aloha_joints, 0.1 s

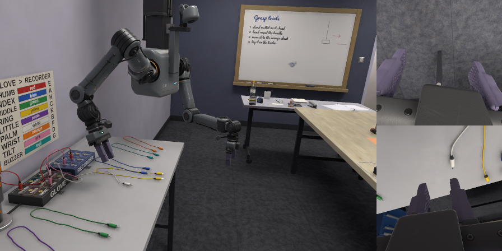R joints 143 52 91 115 63 7 -81, 121 -631 932, 44 3 -90, -7 100 0, 32. L joints 15 -7 -23 80 1 -97 23, 489 49 746, 0 0 -100, 0 -100 0, 94. Torso joints 415. Base. Camera 880 -1548 1436, -38 88 -29, 91 41 5
[0.270, -0.117, -0.400, 1.397, 0.011, -1.690, 0.405, 1.00, 2.498, 0.903, 1.585, 2.001, 1.100, 0.130, -1.415, 0.34, 0.415, 0.000, 0.000, 0.000]

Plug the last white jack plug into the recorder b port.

[0.270, -0.116, -0.401, 1.397, 0.011, -1.690, 0.406, 1.00, 2.555, 1.033, 1.622, 1.983, 1.167, 0.062, -1.499, 0.34, 0.415, 0.000, 0.000, 0.000]
